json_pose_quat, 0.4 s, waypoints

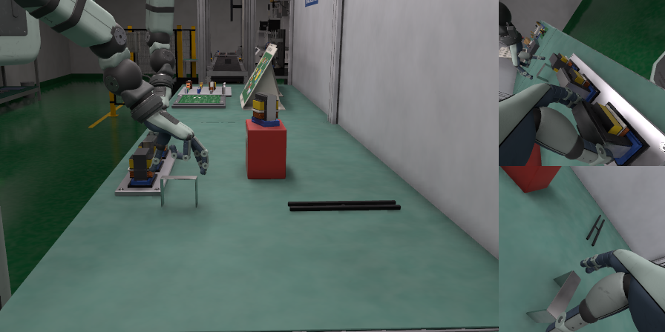R 515 77 79, 0 0 -100, 90 44 0, 81, tips 12 -11 103, 20 88 105, 5 89 105, -8 34 55. L 249 357 80, 2 1 -100, -49 87 0, 65, tips 12 1 105, 20 -77 106, 5 -77 105, -8 -37 47. Base. Camera 1084 -716 342, -45 86 -26, 89 46 1
{"right": {"position": [0.515, 0.077, 0.079], "rotation": [0.001, 0.530, 0.848, -0.002], "gripper": 0.081, "thumb": [0.012, -0.011, 0.103], "index": [0.020, 0.088, 0.105], "middle": [0.005, 0.089, 0.105], "ring": [-0.008, 0.034, 0.055]}, "left": {"position": [0.249, 0.357, 0.080], "rotation": [0.011, -0.253, 0.967, 0.001], "gripper": 0.065, "thumb": [0.012, 0.001, 0.105], "index": [0.020, -0.077, 0.106], "middle": [0.005, -0.077, 0.105], "ring": [-0.008, -0.037, 0.047]}, "base": [0.000, 0.000, 0.000]}

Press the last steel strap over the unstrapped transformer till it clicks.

{"right": {"position": [0.516, 0.077, 0.062], "gripper": 0.073, "thumb": [0.012, -0.002, 0.104], "index": [0.020, 0.081, 0.106], "middle": [0.005, 0.081, 0.105]}, "left": {"position": [0.249, 0.357, 0.078], "rotation": [0.011, -0.253, 0.968, 0.004], "gripper": 0.053, "thumb": [0.012, 0.000, 0.105], "ring": [-0.008, -0.037, 0.046]}}
